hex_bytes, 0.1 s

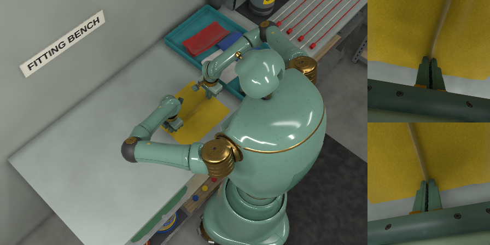R 130 1557 1030, -1 100 0, -71 -1 70, 2. L -49 1557 847, 0 100 0, 72 0 -69, 2. Base. Camera 2330, 1 87 49, 100 -1 0

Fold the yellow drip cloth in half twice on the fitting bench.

800800800800800800F5680B7FF7F3800800800F56800800800
